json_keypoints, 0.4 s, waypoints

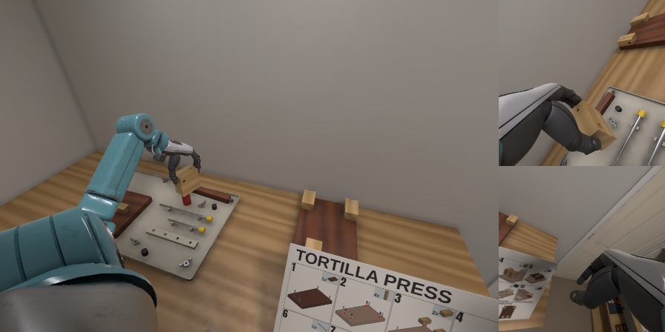R 419 -201 404, 0 0 -100, 100 0 0, 7, tips 15 31 124, 15 63 125, 7 44 74. L 341 659 158, 0 1 -100, -98 -17 0, 65, tips 16 -7 125, 24 -87 126, 7 -87 125. Base. Head 49 35. Camera 99 67 607, 54 62 -57, 76 -65 0
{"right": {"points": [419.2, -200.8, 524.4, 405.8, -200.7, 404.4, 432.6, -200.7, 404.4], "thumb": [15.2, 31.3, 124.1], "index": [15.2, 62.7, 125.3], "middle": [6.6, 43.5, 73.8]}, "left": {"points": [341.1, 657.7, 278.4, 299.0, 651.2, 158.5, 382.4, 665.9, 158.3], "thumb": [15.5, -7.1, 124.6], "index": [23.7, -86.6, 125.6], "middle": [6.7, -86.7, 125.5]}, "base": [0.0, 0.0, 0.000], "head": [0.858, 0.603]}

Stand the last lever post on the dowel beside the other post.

{"right": {"points": [419.2, -200.9, 524.4, 405.6, -200.8, 404.4, 432.8, -200.8, 404.4], "index": [15.0, 62.6, 125.3], "middle": [6.6, 43.6, 73.9]}, "left": {"points": [359.2, 600.7, 289.9, 328.8, 619.0, 170.0, 389.3, 583.8, 169.7], "thumb": [16.2, -27.4, 123.3], "index": [22.9, -76.1, 125.4], "middle": [6.5, -76.3, 124.2]}}
